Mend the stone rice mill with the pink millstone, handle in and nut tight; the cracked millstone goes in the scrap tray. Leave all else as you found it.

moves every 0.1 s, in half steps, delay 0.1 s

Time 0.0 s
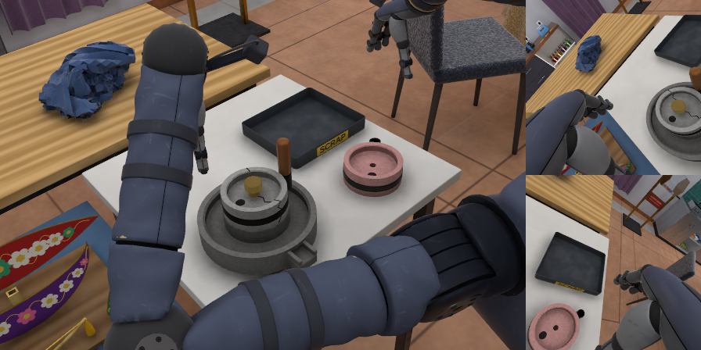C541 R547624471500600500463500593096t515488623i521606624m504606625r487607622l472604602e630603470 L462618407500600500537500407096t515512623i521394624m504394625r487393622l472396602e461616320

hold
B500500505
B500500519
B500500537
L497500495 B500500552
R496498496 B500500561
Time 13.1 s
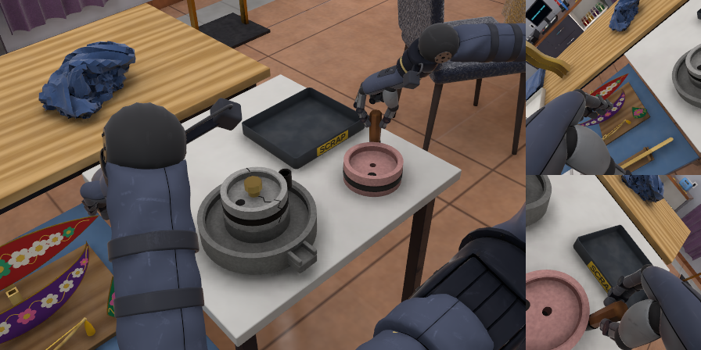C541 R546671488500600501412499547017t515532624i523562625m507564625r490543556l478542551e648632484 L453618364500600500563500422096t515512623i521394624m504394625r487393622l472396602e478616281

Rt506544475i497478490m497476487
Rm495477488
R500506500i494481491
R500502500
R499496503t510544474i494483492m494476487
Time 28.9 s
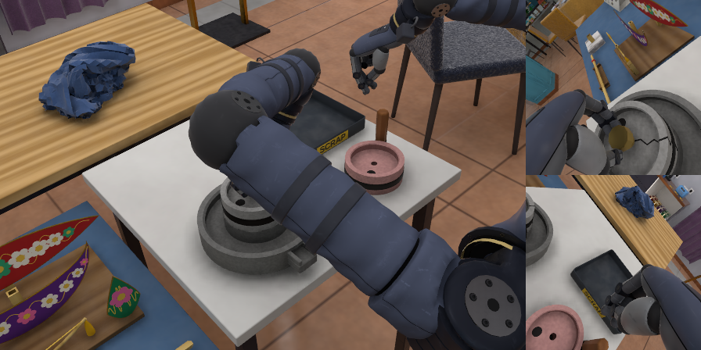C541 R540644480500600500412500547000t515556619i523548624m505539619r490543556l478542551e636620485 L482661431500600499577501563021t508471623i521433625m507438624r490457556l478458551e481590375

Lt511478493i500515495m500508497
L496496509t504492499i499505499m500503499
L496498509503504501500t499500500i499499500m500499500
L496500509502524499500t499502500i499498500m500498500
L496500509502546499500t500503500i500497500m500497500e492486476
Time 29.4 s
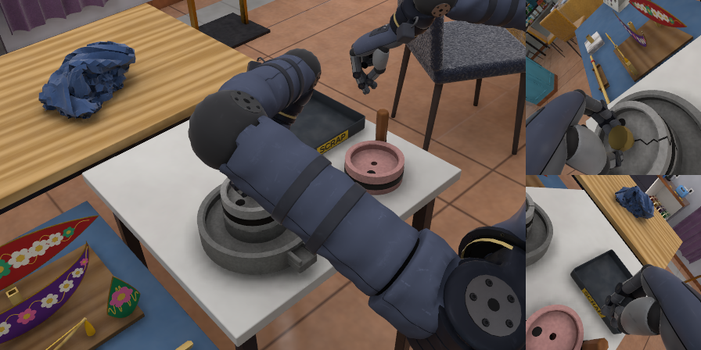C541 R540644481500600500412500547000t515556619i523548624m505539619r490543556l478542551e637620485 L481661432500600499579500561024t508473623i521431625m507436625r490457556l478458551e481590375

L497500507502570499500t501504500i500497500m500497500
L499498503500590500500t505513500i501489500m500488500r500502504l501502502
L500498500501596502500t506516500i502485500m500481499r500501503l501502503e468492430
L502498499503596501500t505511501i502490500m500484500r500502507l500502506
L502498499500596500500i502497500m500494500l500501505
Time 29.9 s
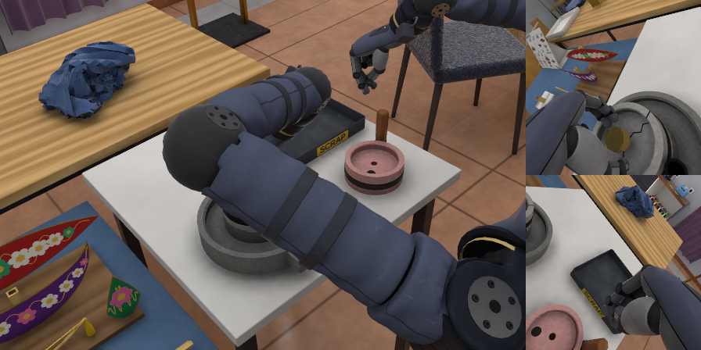C541 R540644481500600500412500547000t515556619i523548624m505539619r490543556l478542551e637620485 L481661433500600500600500492055t512488624i522418626m507418625r490459559l479460554e476588363

L500500500500596500500t502500501m500501501r500500504e465518414
L500500500502596499500r500500502l500500502
L501498497502594499500r500500502l500500502
L501498497500592500500e478534427
L499500498500588500500
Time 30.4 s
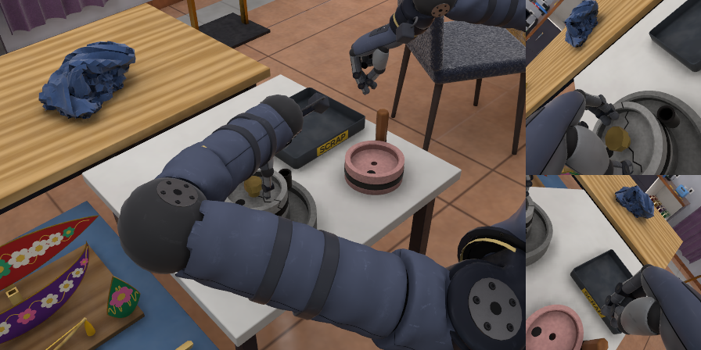C541 R540644481500600500412500547000t515557619i523548624m505539619r490543556l478542551e637621485 L481661433500600500556500417058t515489625i524417626m507417626r490460565l478461559e467594340

L498500501502582499500r500500501
L498500501501578497500
L498500501501574497500
L499500503502576499500e481570503
L498500501502580499500e480584517
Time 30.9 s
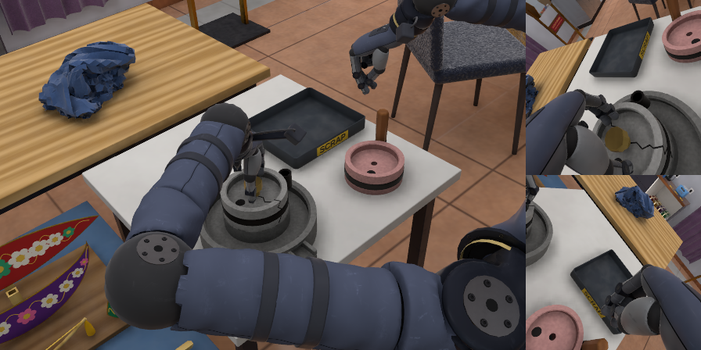C541 R540644481500600500412500547000t515557619i523548624m505539619r490543556l478542551e636621485 L481661433500600500485500401058t515489625i524417626m507417626r490460566l478461560e463603331

L496502498500586500500
L497500499500590500500
L501500502500578500500
L503500501500556500500
L502500499500532500500
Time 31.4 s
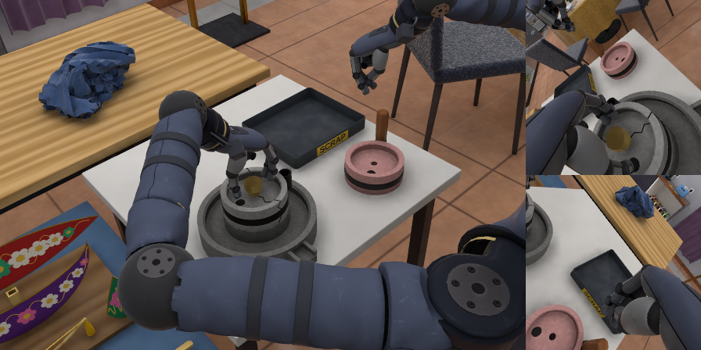C541 R540645481500600500412500547000t515557619i523548624m505539619r490543556l478542551e637620485 L481661433500600500422500438058t515489625i524417626m507417626r490460566l478461560e460618341

hold
hold
hold
Lt500498500i500502500m500503500
Lt500496500i500505500m500505500
Lm500506500
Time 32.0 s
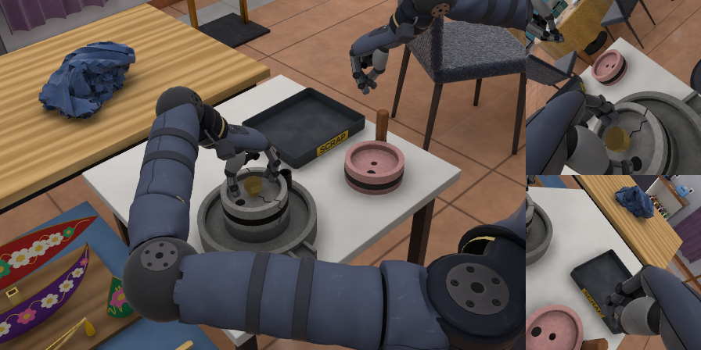C541 R540644481500600500412500547000t515557619i523548624m505539619r490543556l478542551e637620485 L481661433500600500417500445055t515488625i524418626m507418626r490460566l478461560e461619344

Lt500496500i500505500m500506500
Lt500496500i500505500m500506500
Lt500496500i500505500m500506500
Lt500496500i500506500m500506500
Lt500495500i500506500m500506500
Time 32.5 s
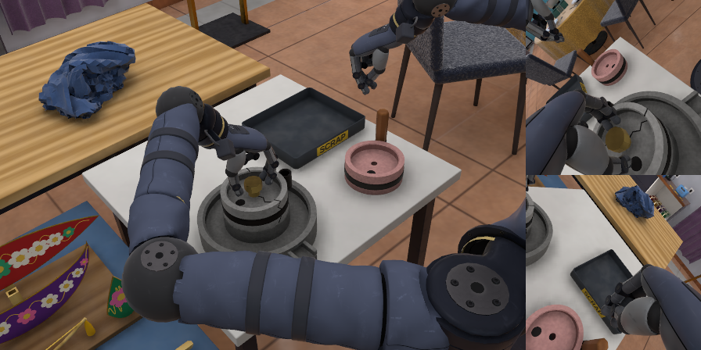C541 R540644481500600500412500547000t515557619i523548624m505539619r490543556l478542551e637620485 L481661433500600500417500445040t515482625i524426626m507428626r490460566l478461560e461619344

Lt500495500i500506500m500506500
Lt500495500i500506500m500506500
Lt500494500i500506500m500501500
Lt500494500i500501500m500500499
Lt500493499i499504499m499506498r500500499
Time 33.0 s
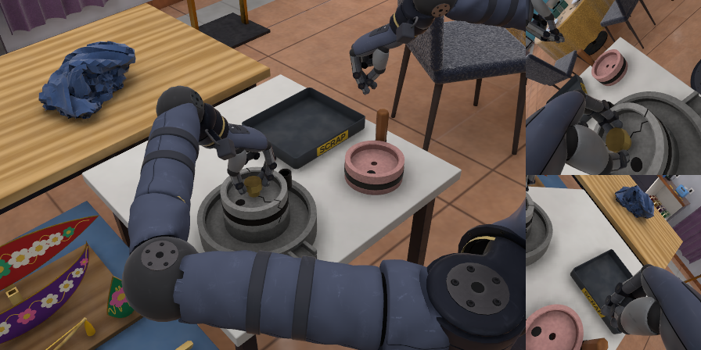C541 R540644481500600500412500547000t515557619i523548624m505539619r490543556l478542551e637620485 L481661433500600500417500445029t515477625i524434626m507433626r490460566l478461560e461619344

Lt501487497i499507498m499510497r500500497l501500497
Lt501486495i499509497m499511496
Lt501486496r500500497
Lm500509497r500500497l501500497
Lt501484496i498508498m500510497
Lt501482495i498509498m500511496r500500497
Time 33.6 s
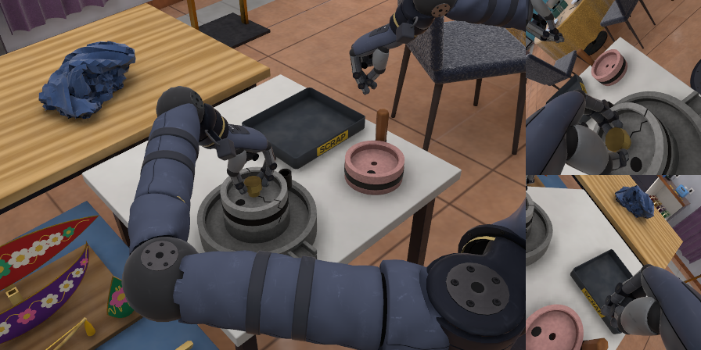C541 R540644481500600500412500547000t515557619i523548624m505539619r490543556l478542551e637620485 L481661433500600500416500445026t515475624i524435625m506434626r490460562l479461556e461619344

Lt502480494i498510497r500500497l500500498
L498498501500486500500l500500498
L498498501500470500500t501485497i499508498m500509497r500499497l500499498
L499498498500454500500t500485496e497486462
L499500498500438500500t500483495i499509497m500510496l500499499
